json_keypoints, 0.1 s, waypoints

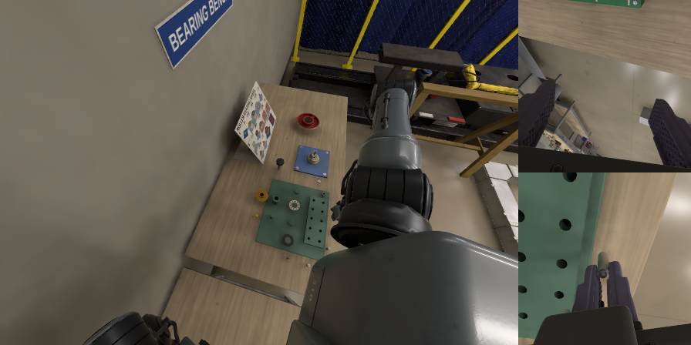R -57 -413 940, 1 0 -100, -86 -50 0, 11. L 200 189 1239, -53 37 -76, -15 -93 -35, 94. Base. Head -66 60. Camera 187 -60 1765, 20 -45 -87, -91 -41 0
{"right": {"points": [-58.0, -413.3, 1059.8, -44.2, -405.7, 939.9, -70.6, -421.1, 939.7]}, "left": {"points": [264.1, 144.2, 1330.5, 191.6, 136.1, 1219.4, 208.8, 241.6, 1259.0]}, "base": [0.0, 0.0, 0.000], "head": [-1.151, 1.052]}

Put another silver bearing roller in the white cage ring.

{"right": {"points": [-15.4, -505.2, 1088.1, -7.1, -498.3, 968.1, -22.4, -511.9, 968.0]}, "left": {"points": [264.1, 144.6, 1330.9, 191.7, 135.6, 1219.9, 209.0, 241.4, 1258.6]}, "base": [0.4, 0.4, 0.000], "head": [-1.149, 1.051]}
